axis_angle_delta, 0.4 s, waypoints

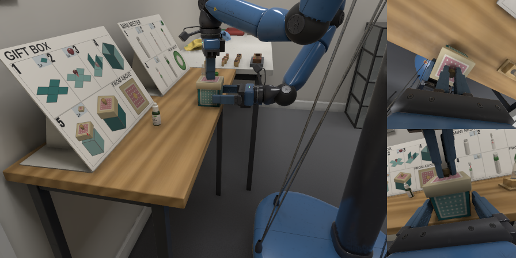R 413 -40 35, 100 2 -4, 2 -100 0, 94. L 441 -39 102, 0 0 -100, 29 -96 0, 16. Base. Camera 276 847 354, 22 -86 -45, -97 -24 -2

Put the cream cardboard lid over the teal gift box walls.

right position: -1.3 -0.1 -0.1; rotation: 0.18 -0.94 -0.27 0.4
left position: 0.0 0.0 0.0; rotation: 0.48 0.88 -0.01 0.3; gripper: 0.0
base: 0.0 0.0 0.0
